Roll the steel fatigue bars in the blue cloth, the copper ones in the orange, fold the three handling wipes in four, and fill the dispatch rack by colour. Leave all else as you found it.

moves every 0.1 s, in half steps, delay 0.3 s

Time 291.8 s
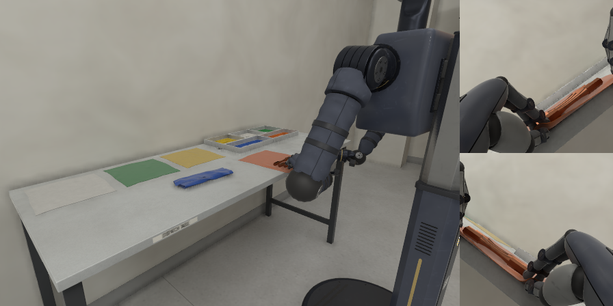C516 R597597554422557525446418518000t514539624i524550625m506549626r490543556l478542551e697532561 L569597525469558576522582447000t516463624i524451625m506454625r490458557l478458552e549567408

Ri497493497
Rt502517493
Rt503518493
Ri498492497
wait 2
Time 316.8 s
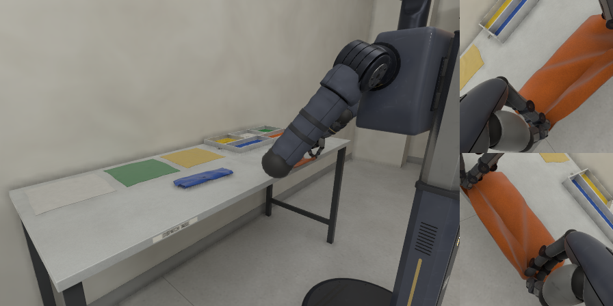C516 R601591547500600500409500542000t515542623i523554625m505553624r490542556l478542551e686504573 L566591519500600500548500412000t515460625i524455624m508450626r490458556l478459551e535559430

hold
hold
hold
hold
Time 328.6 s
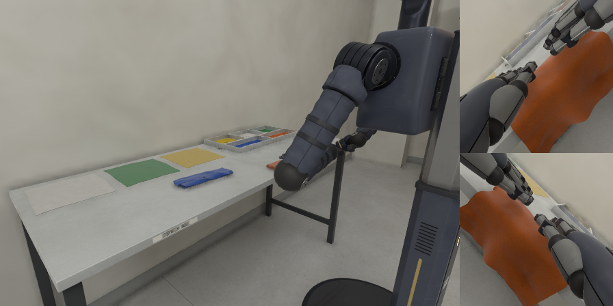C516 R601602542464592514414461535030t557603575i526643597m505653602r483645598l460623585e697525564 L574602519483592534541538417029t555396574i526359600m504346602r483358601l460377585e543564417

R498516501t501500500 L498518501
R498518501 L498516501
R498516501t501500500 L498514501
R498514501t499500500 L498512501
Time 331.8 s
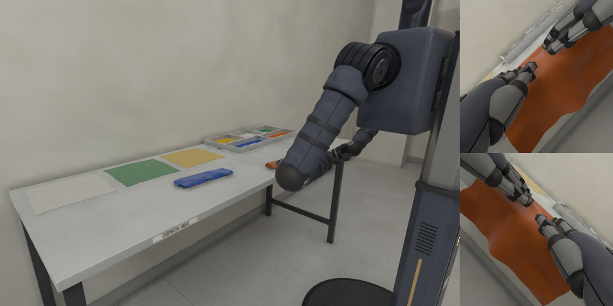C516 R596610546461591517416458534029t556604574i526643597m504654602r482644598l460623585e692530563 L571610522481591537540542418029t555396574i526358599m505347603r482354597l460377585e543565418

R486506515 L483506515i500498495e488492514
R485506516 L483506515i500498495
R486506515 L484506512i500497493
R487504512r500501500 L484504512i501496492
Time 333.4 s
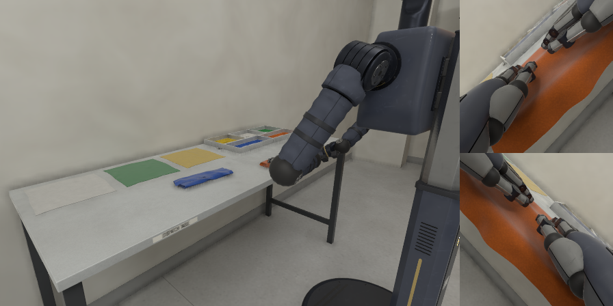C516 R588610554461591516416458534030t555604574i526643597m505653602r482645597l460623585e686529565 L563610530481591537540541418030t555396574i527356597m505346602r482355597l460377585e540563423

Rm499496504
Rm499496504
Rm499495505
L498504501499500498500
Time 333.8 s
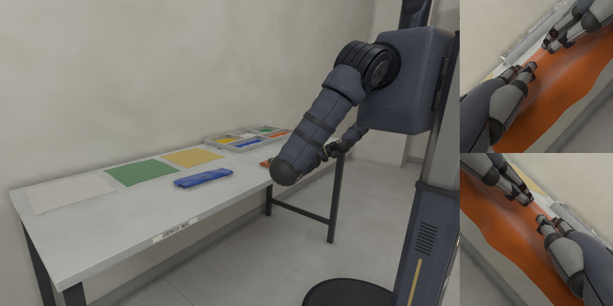C516 R588610554461591516416458534030t555604574i526643597m505654602r482645597l460623585e686529565 L563610530481591537540541418030t555396574i527356597m504347602r482355597l460377585e540563423

L498502501
R503494498 L500492497m499503504
R506484495 L504482495
R508478494m500497503 L505478494
R508478494m500501499 L508478494m500498498
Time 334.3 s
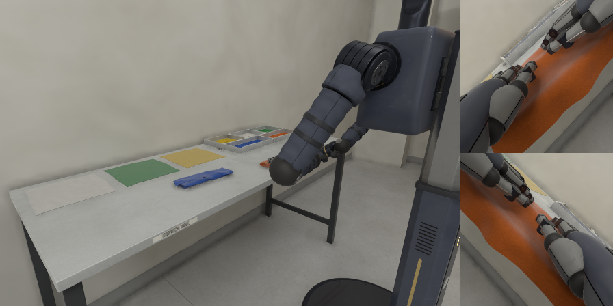C516 R587610554461591516416458534030t555604574i526643597m504653602r482645597l460623585e686529565 L563610530482591537540542418029t555396574i527356597m504347602r482355597l460377585e539563423

R510486490m501504496 L510486493m501497497
R512496489 L512494489m501497497
R513502488 L513500488
R512500486m500501499 L513500488m500499499
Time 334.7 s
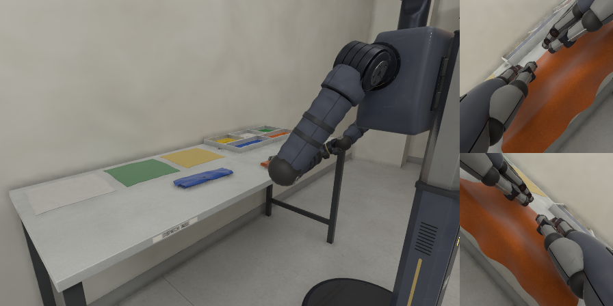C516 R589606553462591516415459534028t555604574i526643597m504649606r482645597l460623585e688527566 L564606528482591536540541418028t555396574i527356597m503350605r482355597l460377585e539562422

R510500487 L512500489e500500497
R508502491 L508502491
R506506495 L506506495
R504510499e497502500 L503510498
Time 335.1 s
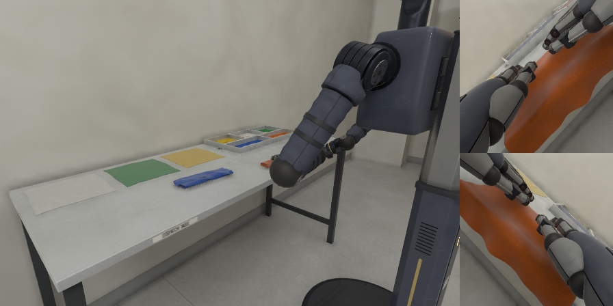C516 R592606550463591516415459534030t555604574i526643597m505653603r482645597l460623585e690527565 L566606526482591536540541418030t555396574i527356597m504347602r482355597l460377585e540563421

R503516500e494504499 L502516499
R502520499e493510498 L502520499
R500518497 L502518499
R499512498 L502512499
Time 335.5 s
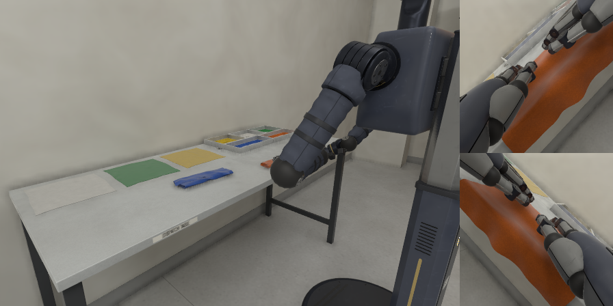C516 R593607549463591516415459534030t555604574i526643597m505653602r482645597l460623585e691527565 L568607525482591536540541418030t555396574i527356597m504346602r482355597l460377585e540563420

R498506501 L498506501
R497504502 L497504502
R495504506m500498502 L494502505m500502502
R492502509r500499501 L492502509
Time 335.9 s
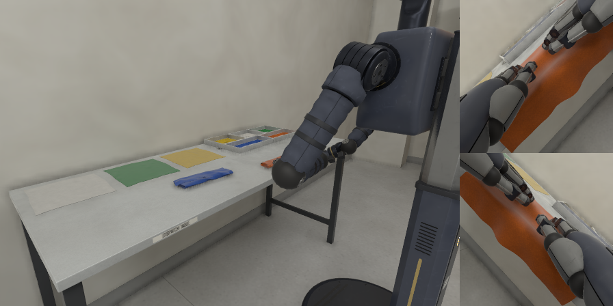C516 R593610549462591516415459534030t555604574i526643597m504655601r482645597l460623585e690529564 L568610525482591537540541418030t555396574i527356597m504346601r482355597l460377585e541564420

R490502510m500497503 L488502511m500503503
R488502511 L488502511
R487502512m500497503r500499502 L487502512
R483502515m500497504 L485502513
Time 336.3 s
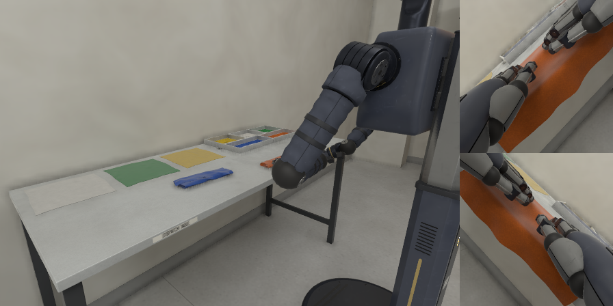C516 R592611550462591516416459534030t555604574i526643597m504655600r482646596l460623585e689530564 L567610526482591537540541418030t555396574i527356597m504345600r482355597l460377585e541564421

R483500515r500499501 L483502515m501502503
R483502515r500501499 L483502515
R482502516r500502497 L482502516m500503503
R482504516r500502497e482494506 L482502516e489492516
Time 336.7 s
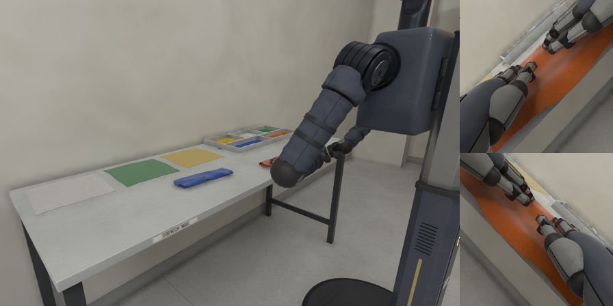C516 R589611552462591516415459534030t555604574i526643597m504654601r482645597l460623585e688530565 L564610528482591537540541418030t555396574i527356597m504346601r482355597l460377585e540563422

R485504516m501496504r500502497e482494506 L483504515i500501501m500504504
R485504513r500501498e485496503 L483504515
R487504512m501496504r500501498e487498502 L484502512
R488504511 L487502510
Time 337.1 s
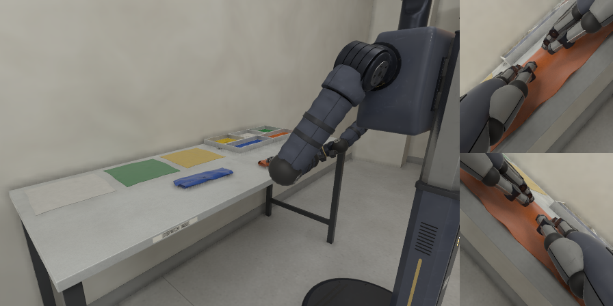C516 R586610556462591516416458534030t555604574i526643597m504655601r482645598l460623585e685529565 L561610532482591537540541418030t555396574i527356596m505346601r482355597l460377585e539562424

R490504510r500501498 L489504508
R492504509i500500501r499502496 L490504510
R495504506r499502496 Lm499503503
Rr499503495
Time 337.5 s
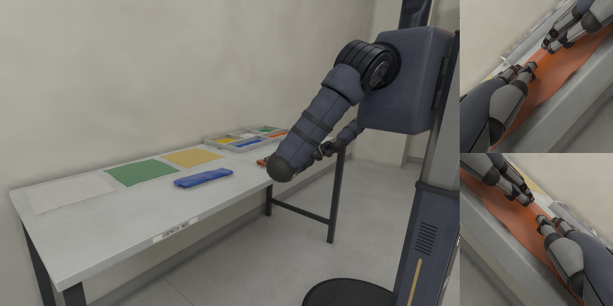C516 R583610559462591516416458534030t555604574i527644596m505653602r483644599l460623585e682529566 L558610534482591537540541418030t555396574i527356597m505347602r482355597l460377585e537561426

Ri500499501r499502495
Rm500498503r499503494 L498502501
Rr499502496 Lm499503504
R500504500m499498503r500499501 Li499501501m498503504
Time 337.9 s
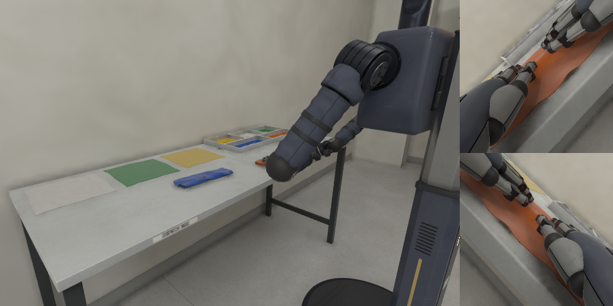C516 R582610560462591516416458534030t555604574i527644596m505653602r483644598l460623585e682529566 L556610535482591537540542418030t555396574i527356597m505347601r482355597l460377585e537561427

Rr500498504
hold
Ri500499501
R502496499 L502494499
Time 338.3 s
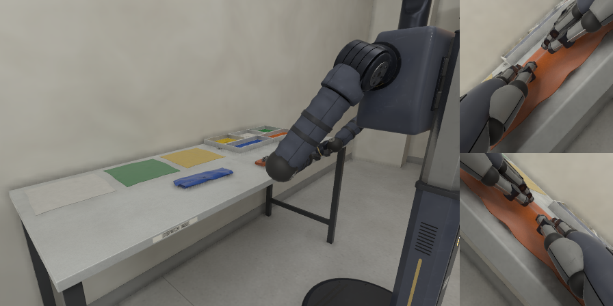C516 R582611560462591516416458534030t555604574i527644597m505654602r482647594l460623585e682529566 L556610535482591537540541418030t555396574i527357597m505346601r482355597l460377585e537561427

R505484496 L503484498
R505478494 L505478496
R507478492m500500499 L506476495i501499500m501499499
R508484491i500500499m500502497 L510484490m501498497
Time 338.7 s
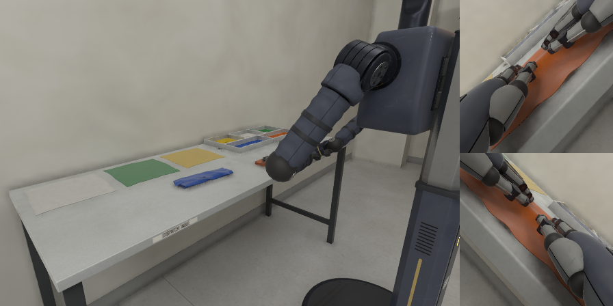C516 R582610560462591516416459534030t555604574i527643597m504653603r482645597l460623585e682529566 L557610535482591537540541418029t555396574i526357597m504347603r482355597l460377585e537561427

R510492490 L512494489m501497497
R512498489 L515500487i500500499
R515502487i500501500e507498500 L517498485i500501500
R513502488 L515500487i500500499
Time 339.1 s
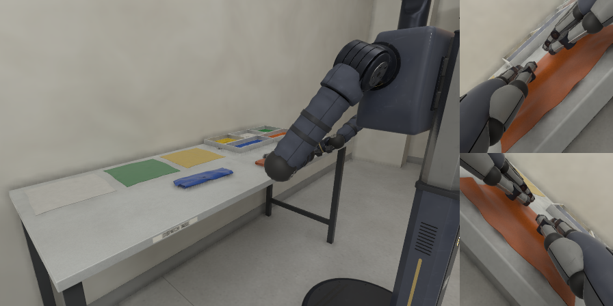C516 R583606558463591516415459534029t555604574i527643597m504652604r482645597l460623585e684526567 L558606534482591537540541418029t555396574i527356597m504348604r482355597l460377585e536560426

R511500492 L510500490
R508504494 L508504494
R504508495 L505508496
R500514497 L503514498
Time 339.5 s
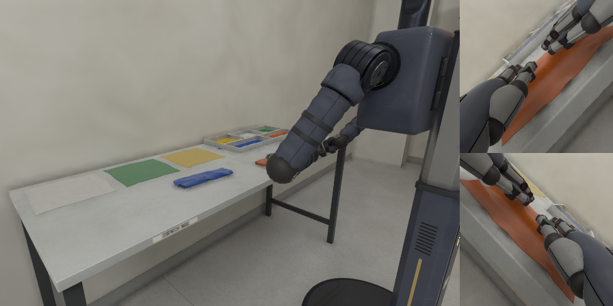C516 R586606556462591516415459534030t555604574i527644596m504653602r482645597l460623585e686526567 L561606531482591536540541418030t555396574i527357597m504346602r482355597l460377585e538561424

R500518500 L502520499e500502503
R502518499 L500520500
R502516499 L500514500
R498510501 L500508500
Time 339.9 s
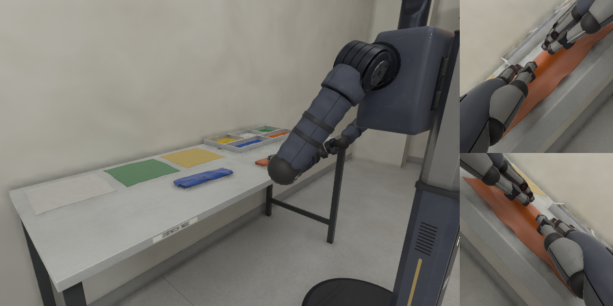C516 R587608555463591516415459534030t555604574i527644597m504653602r482645597l460623585e686527566 L562607530482591536540541418030t555396574i527357596m504346602r482355597l460377585e539562423

R497504502 L498504501m500501500
R496502505 L494502505
R493502508m500498502r501499501 L490502507m500502502
R488502511 L489502508
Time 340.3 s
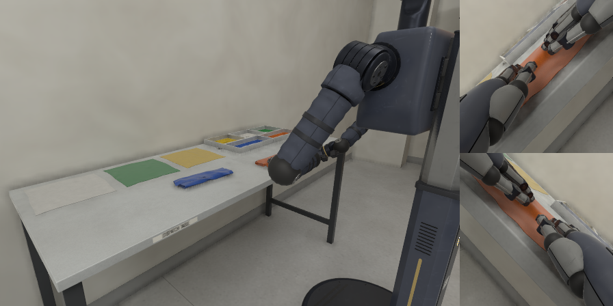C516 R587611554462591516415459534031t555604574i527644597m504654600r482645597l460623585e686529565 L562610530482591537540541418030t555396574i527357596m504345601r482355597l460377585e539562424

R487502512m500498503 L488502511
R487502512m500498503e484494505 L485502513m500503503
R485502513 L483502515
R482502516m500497503r500498502 L482502516r500501500
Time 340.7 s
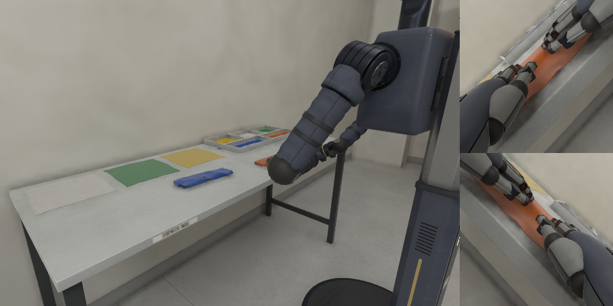C516 R586611556462591516415459534031t555604574i527644597m504654600r483646597l460623585e685529565 L561610531482591537540541418030t555396574i527357596m504345600r482355597l460377585e538562424

R482502516m500497504 L483502515i500500501m500502503
R482502516 L482502516
R482502516m501497504 L482502516m500503504r500501501
R483502517m501497503 L483502517
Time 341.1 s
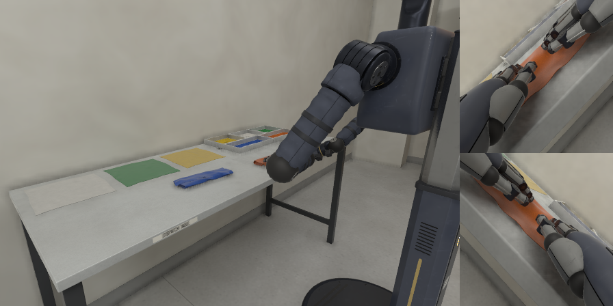C516 R582611559462591516416459534031t555604574i527644597m504654601r483645597l460623585e682529566 L558610534482591537540541418030t555396574i527356596m504346601r482355597l460377585e538561426

R483502517m501498502 L483504517m500504504
R485502516m501497503 L483504515i499501500
R485502513m500495504 L487502512
R488502511m500495505r500500501e484494505 L488502511i499501500
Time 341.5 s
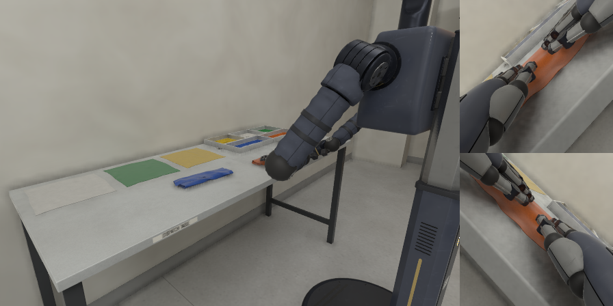C516 R579610562462591516416459534031t555604574i527644597m504655601r482644598l460623585e680529566 L554610538482591537540541418031t555396574i527356596m504346601r482355597l460377585e537561428

R490502510 L490504510m500504504
Rr500500499 L492504506i500500501
Rr500501499 Lm500504505
Rr500500499 Lr500500501
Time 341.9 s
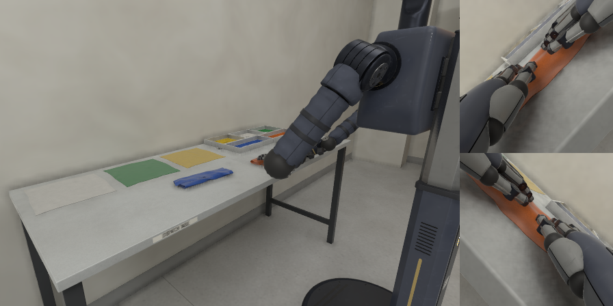C516 R576610565462591516416459534030t555604574i527644597m505653601r482644598l460623585e677529567 L551610541482591537540542418030t555396574i526357596m505346601r483356597l460377585e536560430

Ri500499500m500496505
R498504501 Lm499504505r500499500
Ri500498501 L500504500
hold
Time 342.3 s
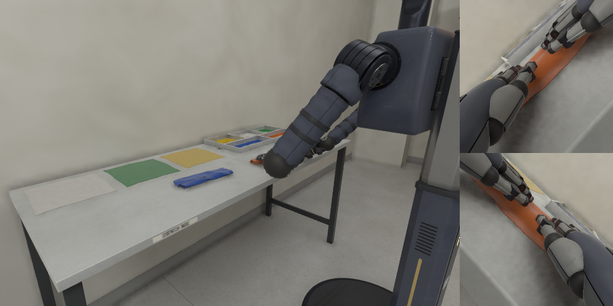C516 R575610566462591516416459534030t555604574i527644596m505653601r482646597l460623585e676528567 L550610541482591537540542418030t555396574i526356597m505346601r482355597l460377585e536560431

Lr500499498
Lm500505505
hold
Ri499499502 Lr500499498
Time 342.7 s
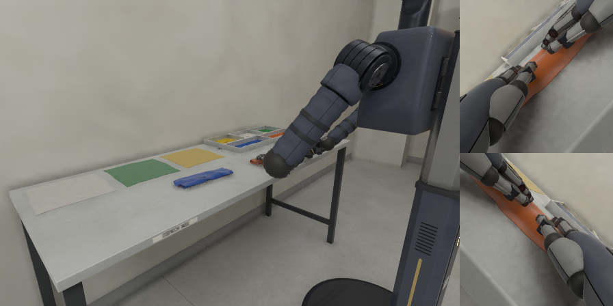C516 R575610566462591516416458534030t555604574i527643596m504654602r482645597l460623585e676529567 L550610541482591537540541418030t555396574i526357597m504346602r482354597l460377585e536560431

hold
hold
Ri500499501
Lr499498496
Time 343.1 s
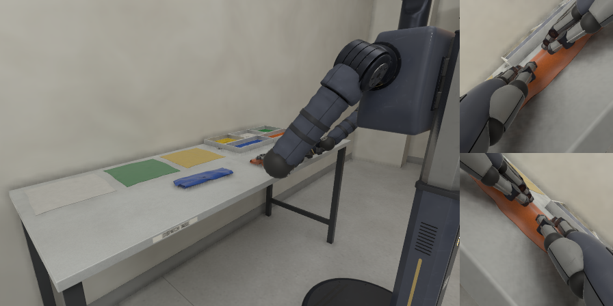C516 R575610566462591516416458534030t555604574i527643596m504653602r482645597l460623585e676529567 L550610541482591537540542418030t555396574i526357597m504347602r483356599l460377585e536560431

Lr499497495
R503500500 L502500499r499497495e492494503
R503490498 L503490498r500498495
R505480496i500500501 L502482496r500498497
